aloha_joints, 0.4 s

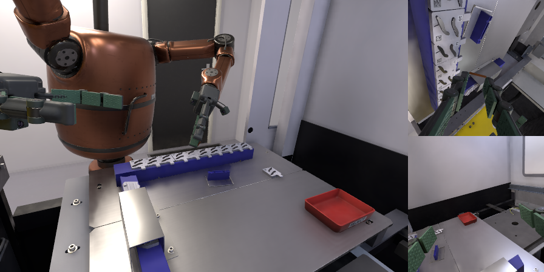R joints 151 63 125 121 -81 -97 15, 452 -480 248, 95 29 -7, 30 -95 12, 138. L joints 99 44 -106 114 1 -5 22, 503 -191 103, 11 -85 -52, 44 -43 79, 29. Torso joints 331. Camera 691 -730 332, -27 89 -37, 95 31 6
[1.734, 0.765, -1.846, 1.992, 0.023, -0.093, 0.382, 0.21, 2.640, 1.096, 2.182, 2.118, -1.420, -1.702, 0.253, 1.00, 0.331]

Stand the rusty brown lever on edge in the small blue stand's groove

[1.973, 0.697, -2.014, 1.919, -0.020, 0.032, 0.278, 0.20, 2.640, 1.096, 2.182, 2.118, -1.421, -1.702, 0.254, 1.00, 0.331]
